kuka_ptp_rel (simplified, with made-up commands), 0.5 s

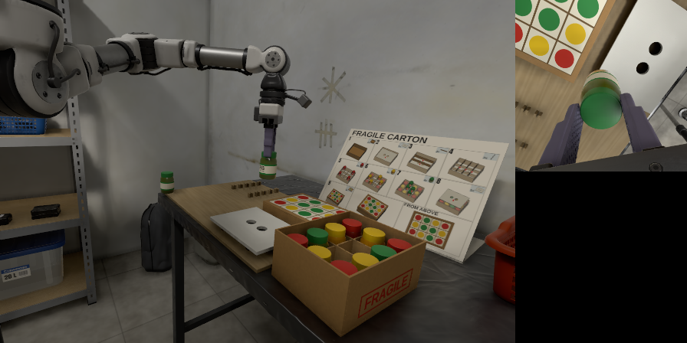R joints -52 109 90 104 72 86 -4, 729 -8 203, -1 0 -100, -73 -68 0, 40. Torso joints 598. Base. Camera 300 -546 302, 58 79 -22, 81 -58 6

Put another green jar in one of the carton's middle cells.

PTP_REL {A1 14.13, A2 0.72, A3 1.73, A4 -3.22, A5 -0.64, A6 -0.75, A7 -10.47}
GRIP(0.3)
